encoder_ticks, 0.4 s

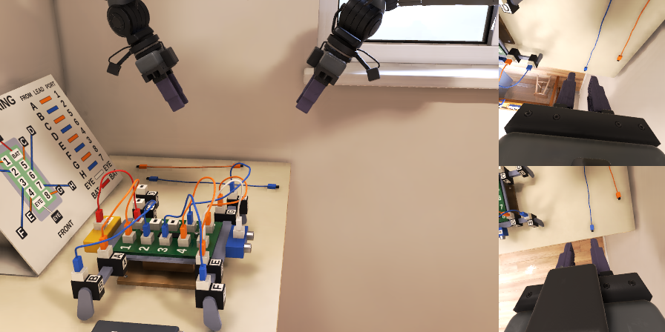R joints 58 24 -81 103 -61 -19 65, 386 69 224, 0 51 -86, 100 0 0, 31. L joints 65 77 -90 105 -55 14 25, 385 350 217, 0 -47 -88, 100 0 0, 25. Torso joints 611. Base. Camera -651 66 504, 92 11 -38, 12 -99 0
2712,2316,1123,3224,1359,1828,2786,31,2791,2927,1020,3237,1417,2212,2337,25,611,0,0,2048

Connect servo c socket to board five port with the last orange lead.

2701,2312,1116,3210,1374,1822,2769,31,2747,2878,993,3195,1441,2097,2315,29,611,0,0,2048
